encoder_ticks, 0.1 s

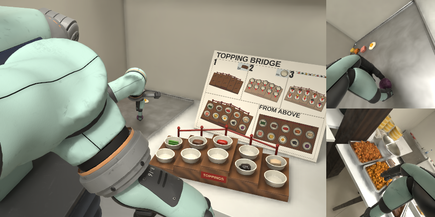R joints 79 83 -64 141 -143 94 -127, 390 -210 284, 0 0 -100, 100 0 0, 81, tips 13 -10 103, 18 89 104, 3 89 105. L joints -20 11 43 122 30 -117 101, 130 581 30, 0 0 -100, 25 -97 0, 12, tips 13 -21 104, 13 -56 105, 5 -37 60. Torso joints 325. Base. Camera 420 -430 557, -18 89 -43, 98 19 0
2952,2994,1315,3651,421,3113,601,81,13,-10,103,18,89,104,3,89,105,1821,2177,2534,3431,2392,718,3192,12,13,-21,104,13,-56,105,5,-37,60,325,0,0,2048

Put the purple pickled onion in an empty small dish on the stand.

2952,2994,1315,3651,421,3113,601,81,13,-10,103,18,89,104,3,89,105,1825,2177,2536,3433,2394,713,3192,0,13,-24,104,13,-53,104,5,-37,59,325,0,0,2048
